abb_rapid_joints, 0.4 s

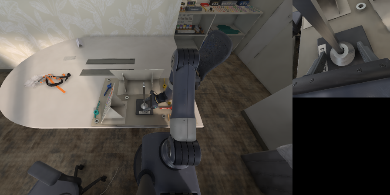R joints 1 61 104 76 52 20, 423 165 50, -1 77 -64, 100 1 0, 80. Torso joints 505. Base. Head 0 56. Camera 12 153 778, 56 0 -83, 0 -100 0
MoveAbsJ [1.0,60.5,103.8,75.8,52.3,20.2], vmax, fine, tool0;
g_MoveTo 80.3;
Set_torso [505.0];
Set_base [0.0,0.0,0.0];
Set_head [-0.1,56.1];

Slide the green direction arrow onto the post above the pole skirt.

MoveAbsJ [5.3,56.9,104.8,70.5,54.4,22.5], vmax, fine, tool0;
Set_base [0.0,-0.1,0.0];
